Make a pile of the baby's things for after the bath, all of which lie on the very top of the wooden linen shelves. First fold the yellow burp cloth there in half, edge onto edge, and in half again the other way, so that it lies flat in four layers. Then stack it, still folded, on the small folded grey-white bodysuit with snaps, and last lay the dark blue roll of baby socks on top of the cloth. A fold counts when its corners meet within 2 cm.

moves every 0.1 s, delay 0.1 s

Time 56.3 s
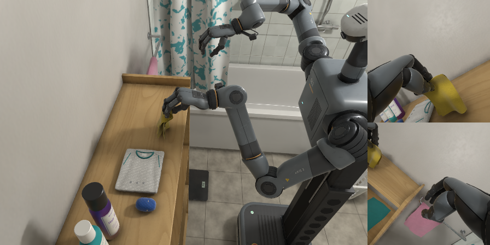C545 R527648499458591496410458493025t517526624i525567624m506568624r486568621e635630561 L488652416427568496568573504001t516465625i524448625m506447625r487451622e578709380

L497498496500501500500
L493496492500502500500
L486493485500504500500
L478490477500506501500
L472488470500508501500e491489479
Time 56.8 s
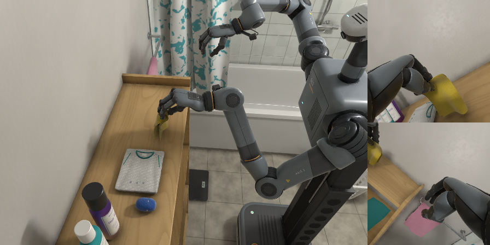C545 R527648499458591496410458493025t517526624i525567624m506568624r486568621e635630561 L482649410426568500568574500001t516465625i524448625m506447625r487451622e576707377

L469488467500508501500e491486477
L469491468500506501500
L472495471500504502500
L473499474
L473501475500501501500
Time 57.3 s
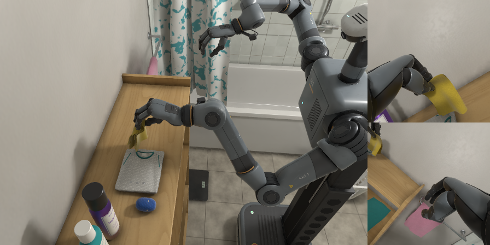C545 R527648499458591496410458493025t517526624i525567624m506568624r486568621e635630561 L466645394426567507566575494001t516465625i524448625m506447625r487451622e572700368

L473502475
L474502474500500502500
L473503474
L476504475501500502500
L487509479501500503500
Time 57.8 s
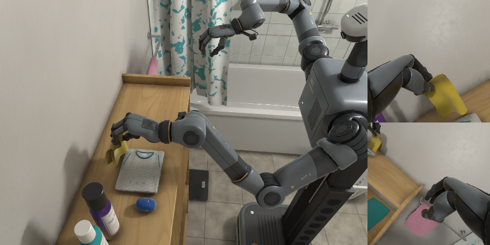C545 R527648499458591496410458493025t517526624i525567624m506568624r486568621e635630561 L452647380424565507565576494001t516465625i524448625m506447625r487451622e569694363

L501515485500500504500
L513519491500500504500
L520519495500500505500
L523519497501500504500
L523519498501499503500
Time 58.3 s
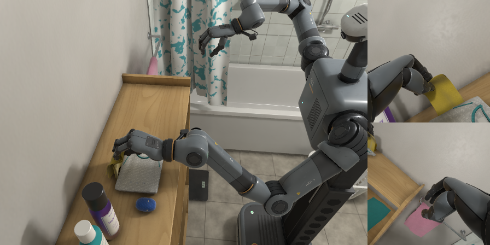C545 R527648499458591496410458493025t517526624i525567624m506568624r486568621e635630561 L458656375420559508559581494001t516465625i524448625m506447625r487451622e579705360

L521518498500499503500
L520518498500500502500
L519516498
L517514498
L516513498500500500500
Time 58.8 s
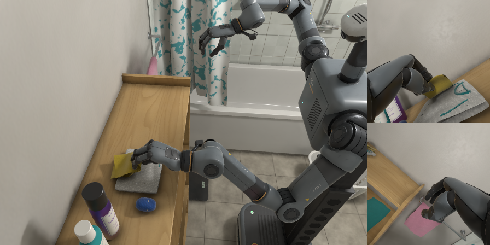C545 R527648499458591496410458493025t517526624i525567624m506568624r486568621e635630561 L469665374418556508556583495001t516465625i524448625m506447625r487451622e591714360

L515512498
L513510499
L511508499
L509507499500500500500
L507506499t503475491
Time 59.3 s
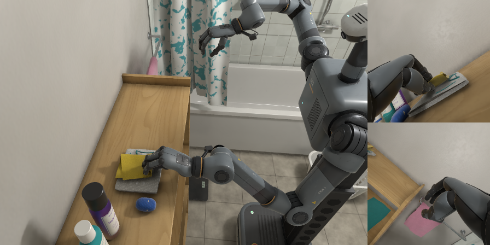C545 R527648499458591496410458493025t517526624i525567624m506568624r486568621e635630561 L475670373417556508555583495001t516465625i524448626m506447625r487450622e598719360

Lt503480493i499511496m500504497r500499499
L499502500t502489497i500504498m500502498r500497499
L497500500t501501499i501492500m500494499r499490500
L497498500t501496499i500497499m500499499r500496499
L498497500t501502499i501493498m500494499r499492500
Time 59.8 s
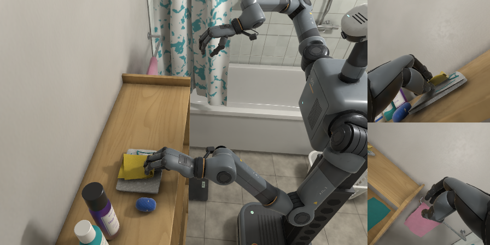C545 R527648499458591496410458493025t517526624i525567624m506568624r486568621e635630561 L476670373418556508556583495005t516464624i524443625m506443625r487443621e599719360

L498496500t501500499i500497498m500498500r500498500
L498496500t501507499i501491498m500492500r499493500
L499497500t500510499i501491500m500492500r499492500
L502498500t500509500i501493501m500493500
L504499500
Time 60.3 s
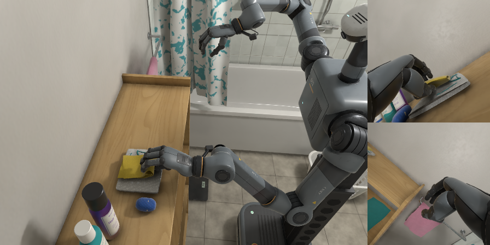C545 R527648499458591496410458493025t517526624i525567624m506568624r486568621e635630561 L475669373418556508556583495023t517473623i525432624m506434624r486434621e597718359

L507500499i500500501
L511500498
L515500498t499501501
L517500498
L511500499
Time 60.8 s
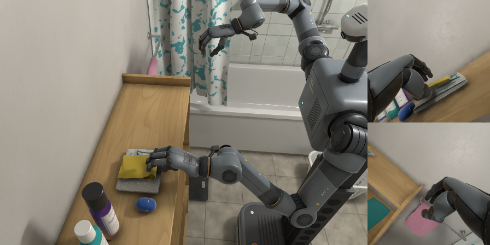C545 R527648499458591496410458493025t517526624i525567624m506568624r486568621e635630561 L482669373417556508556583495025t517474624i525432625m506432624r486433621e602720358

hold
hold
L499500500
Lt500504500i500498500m500498500r500497500
L500499499501499499500t500511500i501492500m500492500r499492500
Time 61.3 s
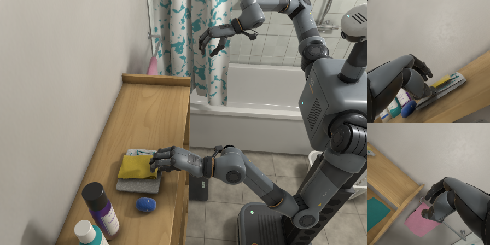C545 R527648499458591496410458493025t517526624i525567624m506568624r486568621e635630561 L482669373418556508556583495025t516474624i525432625m506432624r486432621e603720358

L500498498501497498500t500512500m500492500r499492500
L500496496502494497500t500512500
L500495494504491496500t500511500
L499492493506489494500t500503500
L499491492506487492500t500497500
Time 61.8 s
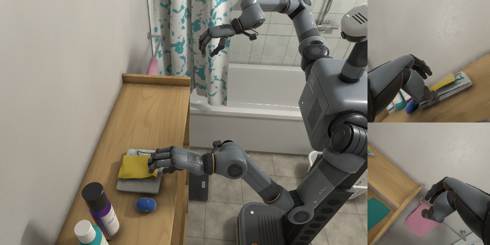C545 R527648499458591496410458493025t517526624i525567624m506568624r486568621e635630561 L482666370421561502561579507046t517487624i526424625m506424624r485424621e598720364

L500490492506486492500
L500491492506486492500
L499492491507486492500t500498500
L498493491506485492500t500502500i500497500m500497500r500497500
L497495491506485492500t500505500i501494500m500494500r499494500
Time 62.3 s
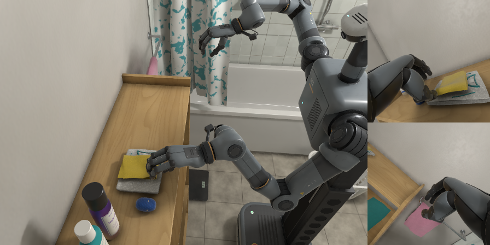C545 R527648499458591496410458493025t517526624i525567624m506568624r486568621e635630561 L482662364432573491567566534043t517483624i526424625m506424624r485424621e586715373

L496496491506486492500
L496497491507486492500
L496498491507486492500
L496499491506486492500
L495500491506486492500
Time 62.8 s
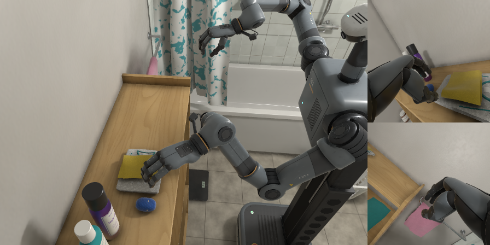C545 R527648499458591496410458493025t517526624i525567624m506568624r486568621e635630561 L480661359448584485563550559053t517488624i527419625m506418624r484418621e575706378

L495500492506486492500
L495500492506486492500
L494501491506486492500
L494501491506486492500
L495500491506486492500
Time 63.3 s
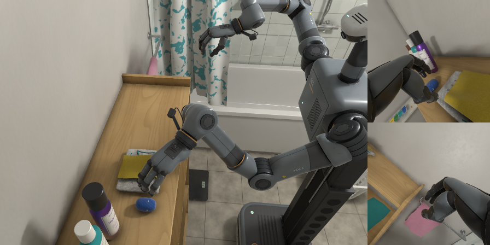C545 R527648499458591496410458493025t517526624i525567624m506568624r486568621e635630561 L478662354465592484551533580053t517488624i527419625m506418624r484418621e566694381

L495500491506486492500
L494500490506486492500
L494501490507486492500
L495501491506486493500
L495501490506487493500
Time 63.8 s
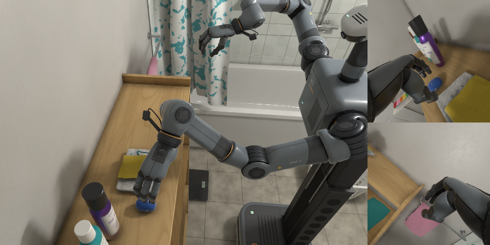C545 R527648499458591496410458493025t517526624i525567624m506568624r486568621e635630561 L475663348484598489530515594053t517488624i527419625m506418624r484418621e558679382

L494500490506487492500
L494500490506487492500
L495501492505488494500
L496501493504490495500
L498500495503494497500
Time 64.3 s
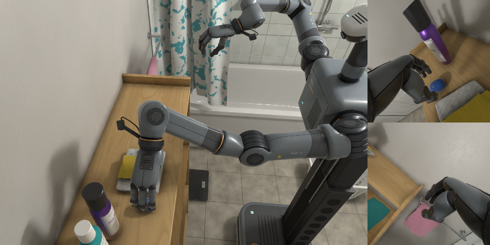C545 R527648499458591496410458493025t517526624i525567624m506568624r486568621e635630561 L473664344499600498509502600053t517488624i527419625m506418624r484418621e554660382

L499499497502497498500
L500500499
hold
hold
hold
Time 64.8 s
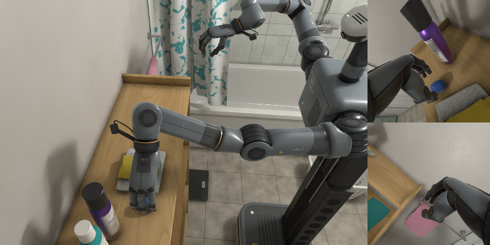C545 R527648499458591496410458493025t517526624i525567624m506568624r486568621e635630561 L473664343500600500506500600053t517488624i527419625m506418624r484418621e554656382

L500505499
L500509497500501500500
L501514496500503500500
L501517496500503500500
L501518497
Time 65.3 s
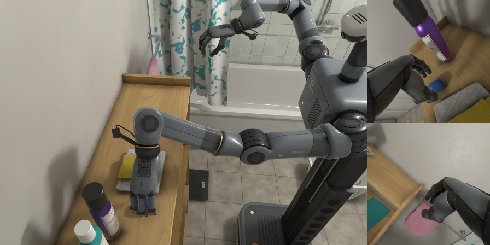C545 R527648499458591496410458493025t517526624i525567624m506568624r486568621e635630561 L473669342500600500509500600053t517488624i527419625m506418624r484418621e554663381

L501516498
L500513500
L500510500
hold
L501502500
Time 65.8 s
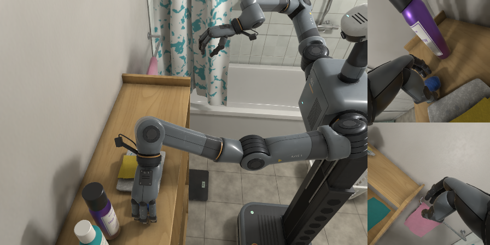C545 R527648499458591496410458493025t517526624i525567624m506568624r486568621e635630561 L473676341500600500509500600053t517488624i527419625m506418624r484418621e555667380

hold
L500500500t500497500i500501500r500503500
Lt500493500i500503500m500501500
Lt500497500i500502500m500502500r500502500
Lt500497500m500501500r500501500
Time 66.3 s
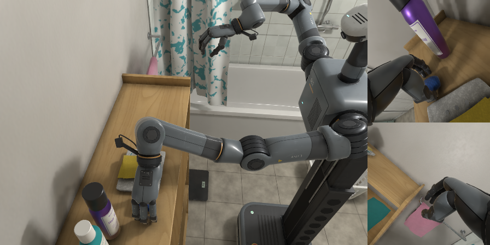C545 R527648499458591496410458493025t517526624i525567624m506568624r486568621e635630561 L473676341500600500509500600047t517483624i527421625m506419624r485421621e555668380

Lt500494499i500503500m500503500r500504500
Lt500498500i500504500m500505500
Lt500501500i500501500m500501500
Lt500497500i500503500m500501500
Lt500499500m500502500r500502500
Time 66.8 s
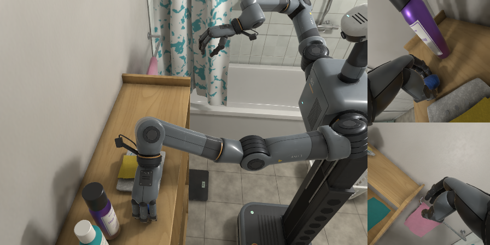C545 R527648499458591496410458493025t517526624i525567624m506568624r486568621e635630561 L473676341500600500509500600042t517481623i526423625m506422624r485424621e555668380

Lt500497500i500505500m500505500r500503500
Lm500505500
Lt500497500i500502500m500500499
Lt500499500m500501500
Lt500498500i500502500r500505500
Lt501494499i500505499m500503500r501506500
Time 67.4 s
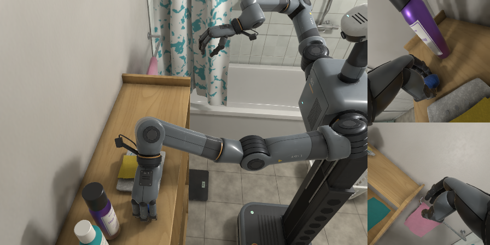C545 R527648499458591496410458493025t517526624i525567624m506568624r486568621e635630561 L473676341500600500509500600035t517478624i526427625m506426624r485427621e555667380

hold
Lt501493499i500505499m500503500r500503500
hold
Lt500493499
Li500505499r500501500
hold
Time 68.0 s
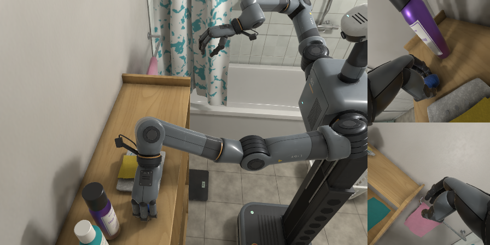C545 R527648499458591496410458493025t517526624i525567624m506568624r486568621e635630561 L473676341500600500509500600032t517477623i526429624m506428625r486434621e555667380

hold
L500498500
L500494500
L500488500
L500482500
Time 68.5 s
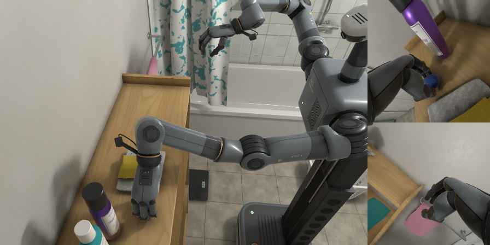C545 R527648499458591496410458493025t517526624i525567624m506568624r486568621e635630561 L473674341500600500509500600032t516477623i526429624m506428625r486434621e555665380

L501477500
L501472500
L500474500
L500481500
L500489500
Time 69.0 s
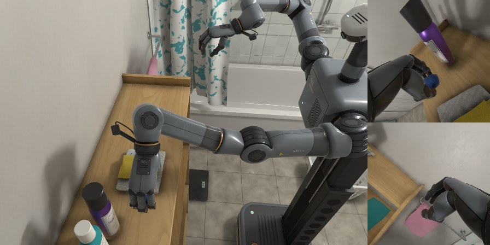C545 R527648499458591496410458493025t517526624i525567624m506568624r486568621e635630561 L473662341500600500509500600032t516477623i526429624m506428625r486434621e554655381

hold
Lt502492499m500503499
hold
hold
hold
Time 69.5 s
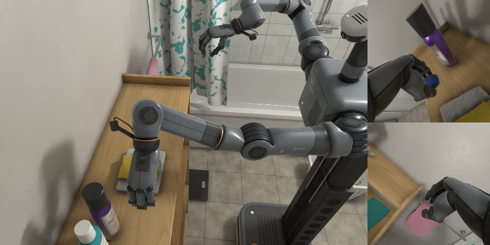C545 R527648499458591496410458493025t517526624i525567624m506568624r486568621e635630561 L473660341500600500509500600032t517477624i526429624m506428624r486435621e554654381

Le502504492
Le501504487
Le502503486
Le502502487
Re500500500 L500499499e502502487
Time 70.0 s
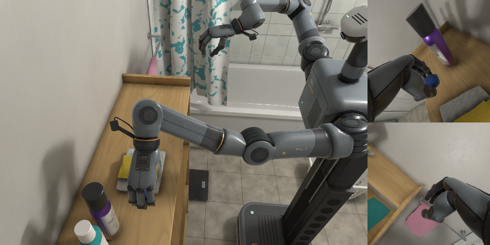C545 R527648499458591496410458493025t517526624i525567624m506568624r486568621e635630561 L473660341501600500509500600032t517477624i526429624m506428624r486435621e554655375

Le502501487
Re501497500 L499498503
L499500507
L496498515500501501500
L495501523
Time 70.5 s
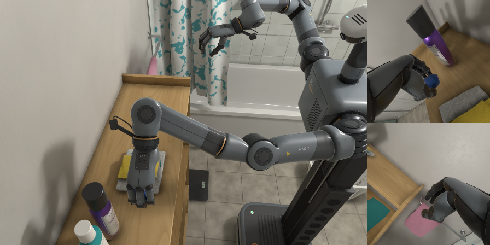C545 R527648499458591496410458493025t517526624i525567624m506568624r486568621e635630561 L473660343500600500509500600032t517477624i526429624m506428624r486435621e554655373

L492497533
L489497540
L491498535
L495498524t500492498
L496499515
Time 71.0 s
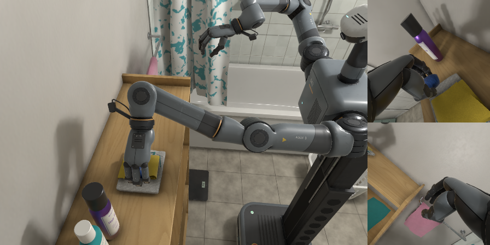C545 R527648499458591496410458493025t517526624i525567624m506568624r486568621e635630561 L468659361500600500510500600032t517477624i526429624m506428624r486435621e554646386

L496499512
L496499514500501500500e503486513
L496499514e503490510
L496500512500500501500e502494504
L497502512e501498500
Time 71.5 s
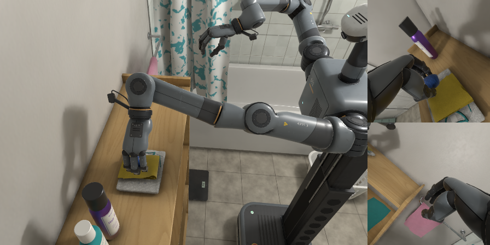C545 R527648499458591496410458493025t517526624i525567624m506568624r486568621e635630561 L466659368500600500510500599032t516477623i526429624m506428624r486435621e555639393

L497505514e499498494
L498512509e497503483
L499517502e496507472
L500517499e497508474
L500512499e498507484
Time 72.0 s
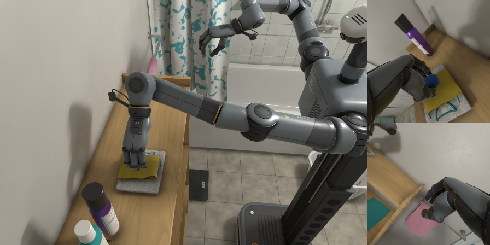C545 R527648499458591496410458493025t517526624i525567624m506568624r486568621e635630561 L465665373500600500510500600032t516477623i526429624m506428624r486435621e554642383

L501510500e498506491
L501507501t501493499i500504500e499504494
L501505501t500497500i500502500m500501500e499503497
Lt499500500i500501500m500501500
Lt500501500i500499500m500499500r500499500
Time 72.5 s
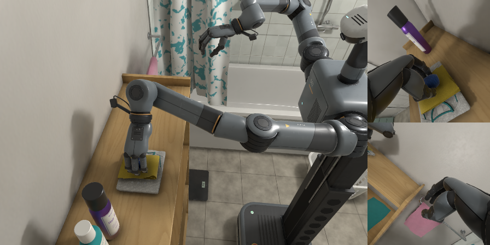C545 R527648499458591496410458493025t517526624i525567624m506568624r486568621e635630561 L465669373500600500510500600033t516478624i526429625m506428625r486435621e554644380

Lt500501500i500498500m500498500r500498500
hold
L500500500t500499500i500500499m500500499r500499500
Lt500503500i500497500m500497500r500497500
Lr500496500
